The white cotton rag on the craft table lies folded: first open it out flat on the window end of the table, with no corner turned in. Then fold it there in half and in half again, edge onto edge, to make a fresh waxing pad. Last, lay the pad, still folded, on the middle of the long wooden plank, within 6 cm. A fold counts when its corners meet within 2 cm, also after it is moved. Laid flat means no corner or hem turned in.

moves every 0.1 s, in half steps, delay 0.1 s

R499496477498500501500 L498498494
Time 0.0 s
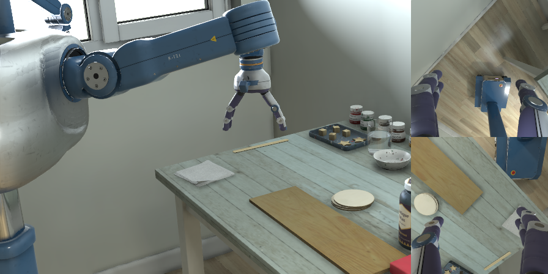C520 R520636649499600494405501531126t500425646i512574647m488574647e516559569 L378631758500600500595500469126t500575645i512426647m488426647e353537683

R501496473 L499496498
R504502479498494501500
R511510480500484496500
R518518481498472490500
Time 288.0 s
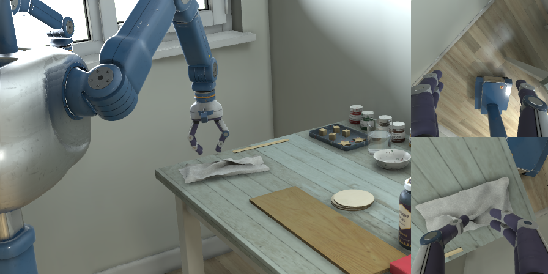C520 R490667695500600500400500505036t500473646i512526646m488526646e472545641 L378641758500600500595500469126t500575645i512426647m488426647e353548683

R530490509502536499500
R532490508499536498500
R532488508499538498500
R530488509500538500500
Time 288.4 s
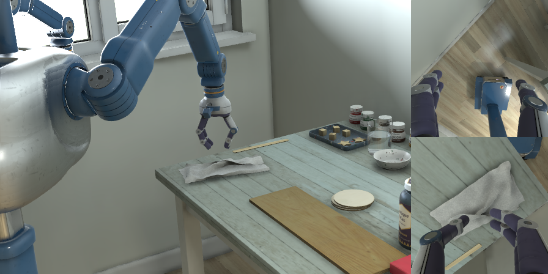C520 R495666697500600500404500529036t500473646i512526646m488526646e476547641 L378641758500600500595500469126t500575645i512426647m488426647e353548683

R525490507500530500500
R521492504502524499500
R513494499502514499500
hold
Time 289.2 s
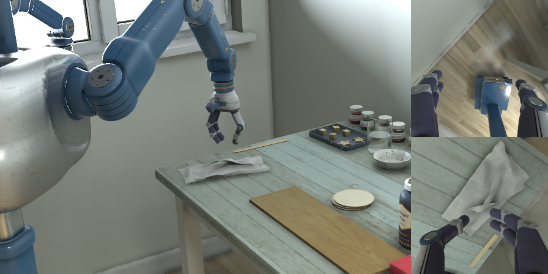C520 R503664701500600501416500555036t500473646i512526646m488526646e479549640 L378641758500600500595500469126t500575645i512426647m488426647e353548683

R500500496500502500500t500494500i500506501m500506501
R507500497500508500500t500489500i500511501m500511501
R514502498500516500500i500510500
R522506499499524498500m500506500
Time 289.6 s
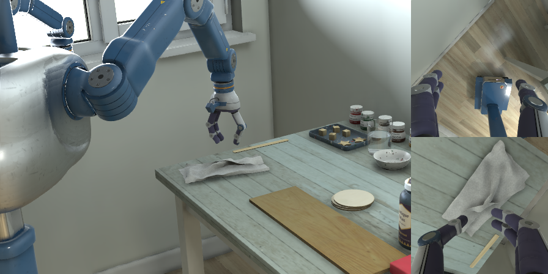C520 R503664701500600500418500557046t500468646i512531647m488531647e479550640 L378641758500600500595500469126t500575645i512426647m488426647e353548683

R526510500497532499500
R527514501497534499500
R527514501499534498500
R524518500499536498500
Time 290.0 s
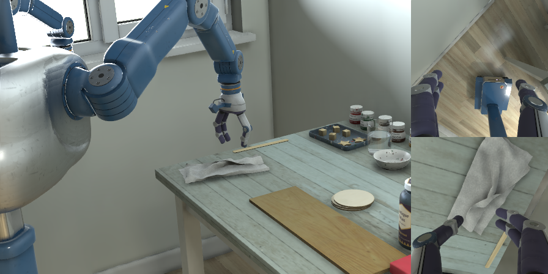C520 R508666702500600499429501571057t500462646i512537646m488537647e481554642 L378641758500600500595500469126t500575645i512426647m488426647e353548683

R522522499499536498500
R517524499499536498500
R514526496499536498500
R511528495498534496500
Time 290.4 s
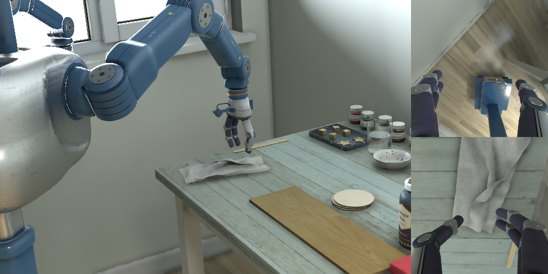C520 R513671703501600498453502588058t500462646i512537646m488537647e483561644 L378641758500600500595500469126t500575645i512426647m488426647e353548683

R509530496498534496500
R507530497499526498500
R507530495499516498500
R504528494501508497500
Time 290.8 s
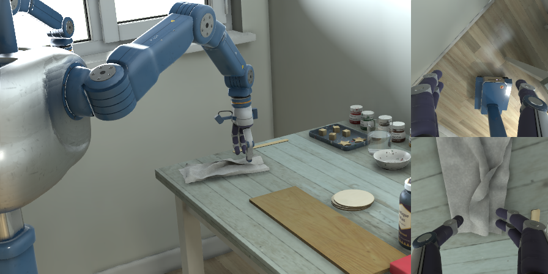C520 R515677704501600496474504596058t500462646i512537646m488537647e483567646 L378641758500600500595500469126t500575645i512426647m488426647e353548683

R502522495
R499510494
R499502494500500500500
hold
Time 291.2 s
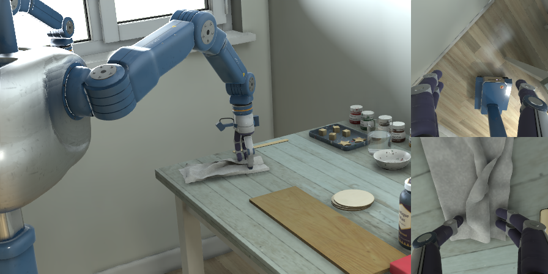C520 R516683704502600497479504598058t500462646i512537646m488537647e484571647 L378641758500600500595500469126t500575645i512426647m488426647e353548683

hold
R502500488500500500500t500494500i500506501m500506500
R503502481502500499500i500508501m500508500
Ri500508500m500508500
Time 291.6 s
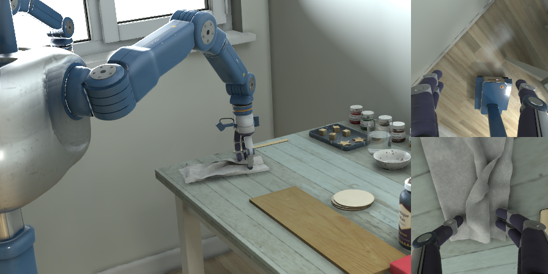C520 R516683704501600497479503598058t500462646i512537646m488537647e484571647 L378641758500600500595500469126t500575645i512426647m488426647e353548683

Ri500507500m500507500
Ri500505500
hold
hold
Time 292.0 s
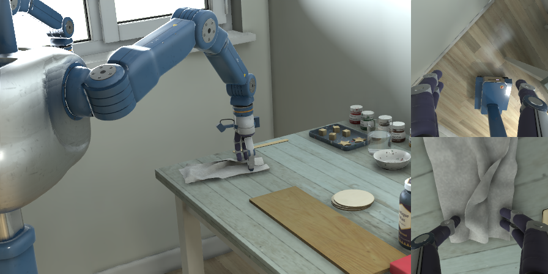C520 R516683703501600498478502598071t500457646i512544646m488545647e485570646 L378641758500600500595500469126t500575645i512426647m488426647e353548683

R503500486t500493500i500509500m500507500
R504500483i500509500m500508500
R503502486t500495500i500508500
hold
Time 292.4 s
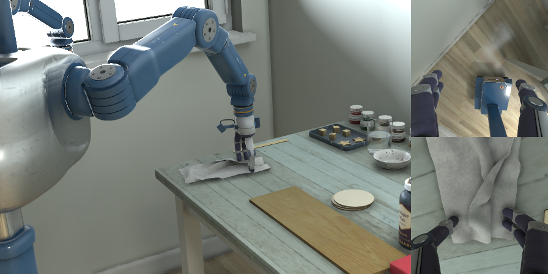C520 R516683702501600498478502598081t500452646i512550646m488550647e485569646 L378641758500600500595500469126t500575645i512426647m488426647e353548683

R500500491
Ri500502500m500501500
Rt500498500i500501500m500500499
Rm500499500
R500502491500500500500i500503500m500502500
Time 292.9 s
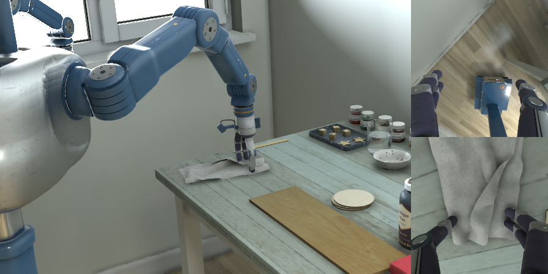C520 R516683701501600498478502598084t500451646i512552646m488552646e485569646 L378641758500600500595500469126t500575645i512426647m488426647e353548683

R503502486t500497500i500502500m500502500
R504500483t500495500m500502500
R503500486t500493499i500502500m500502500
hold
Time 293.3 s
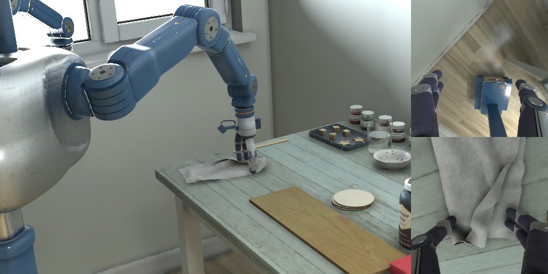C520 R517684700501600499478501598088t500449646i512554646m488554646e486568645 L378641758500600500595500469126t500575645i512426647m488426647e353548683

Rt500497500
hold
hold
R501482493t500504500i500496501m500497501
R501462493500500500500t500513500i500487501m500487501
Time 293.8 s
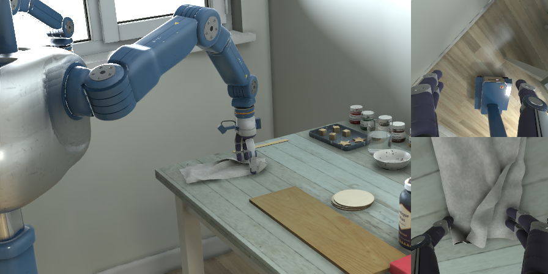C520 R517684700501600499478501598094t500444646i512555646m488555646e486568645 L378641758500600500595500469126t500575645i512426647m488426647e353548683

R505442496
R510434498502502499500i500489500m500489500
R511436500t500504500i500496500m500496500
R509446500t500503500i500495500m500495500
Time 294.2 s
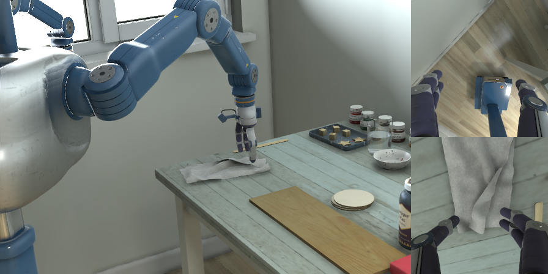C520 R517675700501600500478501598072t500455646i512544647m488544647e487561641 L378641758500600500595500469126t500575645i512426647m488426647e353548683

R506468498500500500500t500499500i500500499m500500499
Rt500505500i500490499m500490499
Rt500503500i500498500m500498500
Rt500509499i500494500m500494500
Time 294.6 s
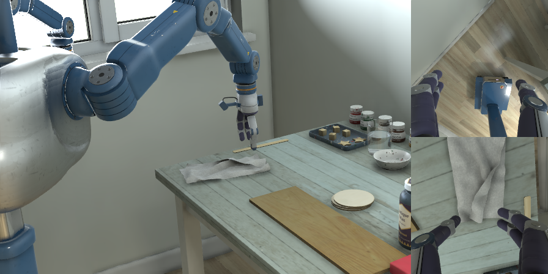C520 R519666701500600500478500598064t500458646i512539646m488539646e487558639 L378641758500600500595500469126t500575645i512426647m488426647e353548683

Rt500501500i500502500m500502500
hold
R500498496
hold
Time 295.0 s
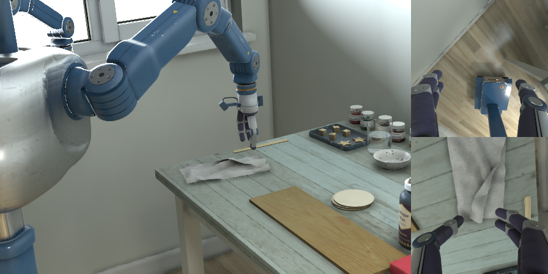C520 R519666701500600500478500598057t500462646i512537646m488536647e487558639 L378641758500600500595500469126t500575645i512426647m488426647e353548683

hold
R499498494
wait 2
R487506495
R475518498502500499500
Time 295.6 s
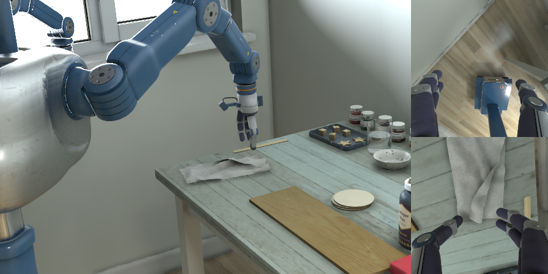C520 R519667701500600500478500598059t500461646i512538646m488537646e487558640 L378641758500600500595500469126t500575645i512426647m488426647e353548683

R475536498504500500500
R481548497
R489548496503502501500
R493544494
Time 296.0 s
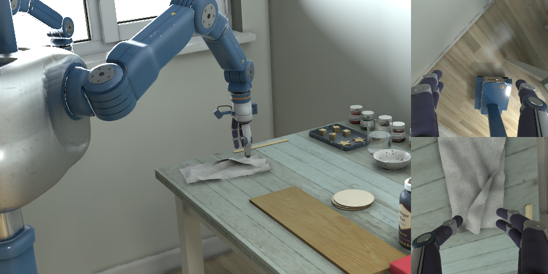C520 R514674702500600502478498598059t500461646i512538646m488537646e485561642 L378641758500600500595500469126t500575645i512426647m488426647e353548683

R498532494502500499500
R500520496
R499510494
hold
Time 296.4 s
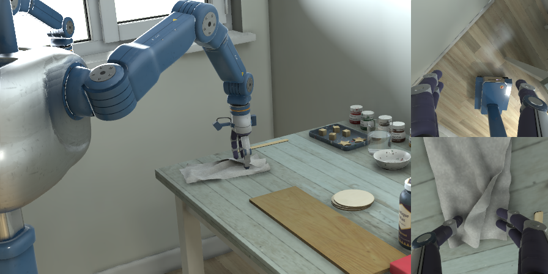C520 R513681702500600503478497598059t500461646i512538646m488537646e485566645 L378641758500600500595500469126t500575645i512426647m488426647e353548683

hold
hold
R496496502
R494496511
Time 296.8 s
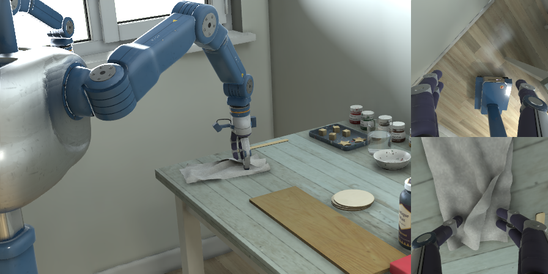C520 R513683703500600503478497598059t500461646i512538646m488537646e485566645 L378641758500600500595500469126t500575645i512426647m488426647e353548683

R493498518
R494498520
hold
R497496499
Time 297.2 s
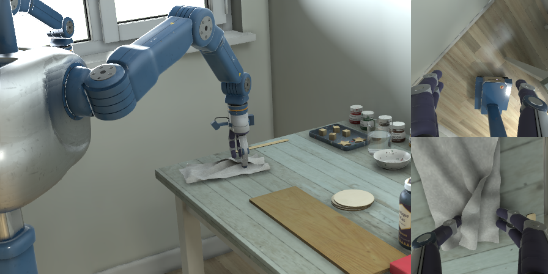C520 R512682708500600503478497598059t500461646i512538646m488537646e483568647 L378641758500600500595500469126t500575645i512426647m488426647e353548683

hold
hold
R502498490502500499500t500505500i500495500m500495500
R502498490504500500500
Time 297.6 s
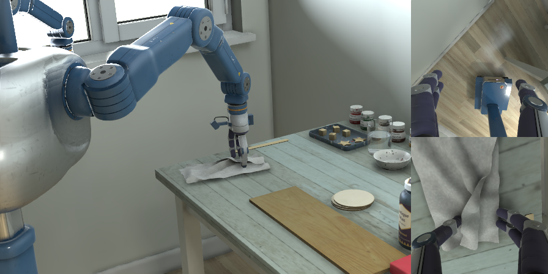C520 R511682708500600503478497598059t500461646i512538646m488537646e482569648 L378641758500600500595500469126t500575645i512426647m488426647e353548683

R502496488504502500500t500505500i500495500m500495500
R503496486504502500500t500505500i500495500m500495500
R503496486505500502500t500505500i500495500m500495500
R503496486507500501500t500506500i500495500m500495500
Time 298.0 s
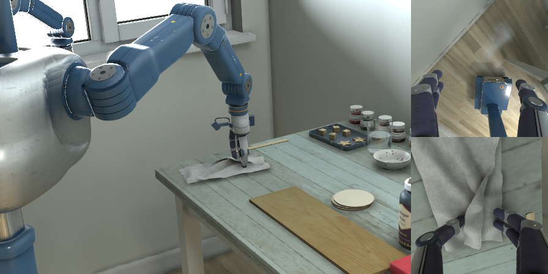C520 R512682706499600506479494598049t500467646i512532646m488532647e484567646 L378641758500600500595500469126t500575645i512426647m488426647e353548683

R503496486t500506500i500495500m500495500
R503496486504500500500t500506500i500495500m500495500
R502496488504500500500t500506500i500495500m500495500
R502498488504500500500t500506500i500495500m500495500
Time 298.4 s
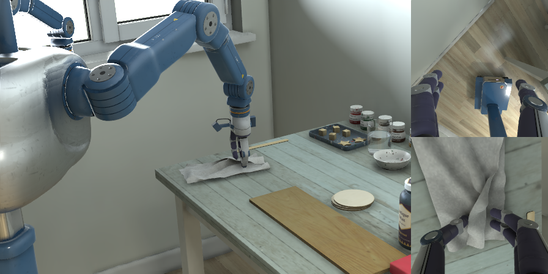C520 R512682705498599511478489597036t500474646i512527646m488526647e486565644 L378641758500600500595500469126t500575645i512426647m488426647e353548683

R503498486t500506500i500495500m500495500
R503498486503500501500t500506500i500495500m500495500
R503498486504500500500t500506500i500495500m500495500
R503498486t500506500i500495500m500495500
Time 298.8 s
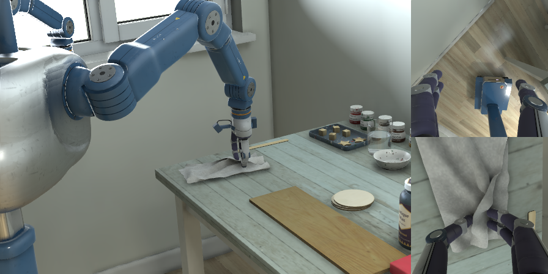C520 R513682703497599513478487597023t500481646i512521646m488520647e487564642 L378641758500600500595500469126t500575645i512426647m488426647e353548683

R503498486504502498500t500506500i500495500m500495500
R503498486504502500500t500506500i500495500m500495500
R503498486505500502500t500506500i500495500m500495500
R503498486505500502500t500506500i500495500m500495500
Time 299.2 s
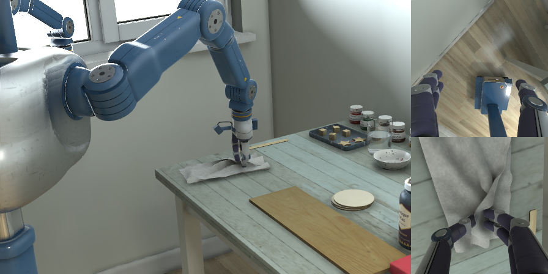C520 R513682701497598517479483596008t500489646i512514647m488514647e489563640 L378641758500600500595500469126t500575645i512426647m488426647e353548683

R503496488504500500500t500506500i500495500m500495500
R502496490504500498500t500506500i500495500m500495500
Rt500506500i500495500m500495500
Ri500495500m500494500
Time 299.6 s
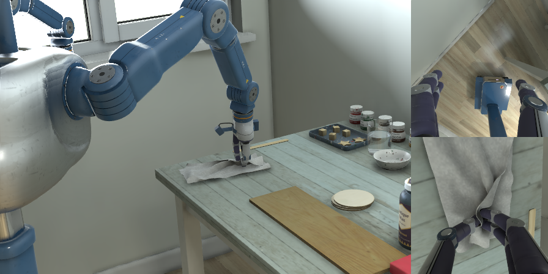C520 R513682701496598520478479595000t500495646i512510647m488510647e491562638 L378641758500600500595500469126t500575645i512426647m488426647e353548683

Rt500503499i500494499m500494499
Ri500493499m500492499
R498492496493502499500i500492499m500492499
R499484498488502497500t500506497i500496498m500496498
